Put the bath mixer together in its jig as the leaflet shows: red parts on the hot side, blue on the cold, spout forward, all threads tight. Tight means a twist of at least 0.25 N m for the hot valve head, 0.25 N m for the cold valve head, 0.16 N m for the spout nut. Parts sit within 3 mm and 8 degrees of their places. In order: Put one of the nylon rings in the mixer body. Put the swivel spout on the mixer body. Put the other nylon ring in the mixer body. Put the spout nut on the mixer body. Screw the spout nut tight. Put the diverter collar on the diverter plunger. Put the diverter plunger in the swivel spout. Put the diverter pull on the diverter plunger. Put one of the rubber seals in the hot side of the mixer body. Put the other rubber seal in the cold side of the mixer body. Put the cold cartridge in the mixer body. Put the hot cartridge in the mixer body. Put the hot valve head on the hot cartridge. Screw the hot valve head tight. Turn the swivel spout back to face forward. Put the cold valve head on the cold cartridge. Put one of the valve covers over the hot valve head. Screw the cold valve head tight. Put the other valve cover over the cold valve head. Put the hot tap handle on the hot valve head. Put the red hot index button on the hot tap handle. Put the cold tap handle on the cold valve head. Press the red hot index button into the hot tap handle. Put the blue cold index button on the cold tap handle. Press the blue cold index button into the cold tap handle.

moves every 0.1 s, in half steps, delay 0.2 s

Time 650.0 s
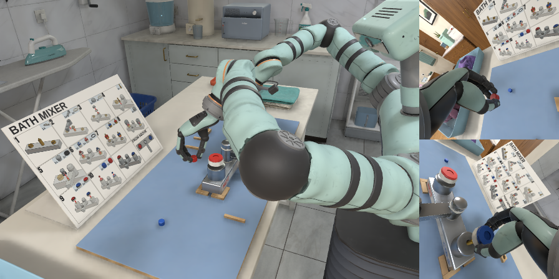C530 R518612474499600500401499488034t513515605i520562605m505562605e599556523 L489597402500600500596500529009t513472604i520450605m505450605e520558333

Rt500517497
hold
hold
hold
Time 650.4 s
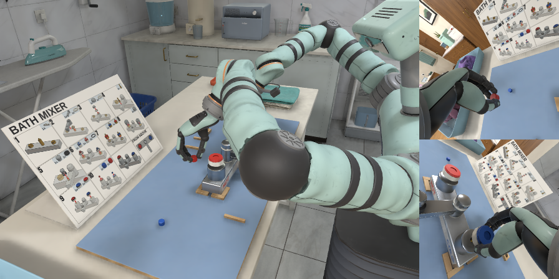C530 R519614474500600500401500488034t513515605i520562605m505562605e599556523 L489597402500600500596500529009t513472604i520450605m505450605e520558333

hold
R501498498
hold
hold
hold
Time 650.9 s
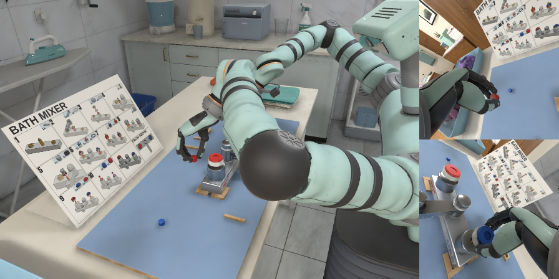C530 R518614473500600500401500488034t512515605i520562605m505562605e599557523 L489597402500600500596500529009t513472604i520450605m505450605e520558333

R502500499
R501504498
hold
hold
hold
